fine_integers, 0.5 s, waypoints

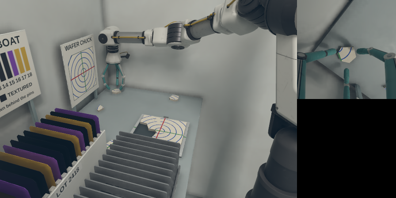R 384 -810 835, -1 0 -100, 33 94 -1, 62, tips 0 -37 200, 32 18 199, -33 19 199. Base. Camera 458 304 1337, -21 -86 -47, -97 23 1
38364,-81049,83536,-5267,-30923,82,6153,0,-3722,19966,3181,1816,19925,-3251,1898,19942,0,0,0

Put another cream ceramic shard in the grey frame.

38177,-81020,81272,-5275,-31010,-51,6225,0,-3741,19969,3238,1817,19929,-3253,1871,19947,-13,-10,-1
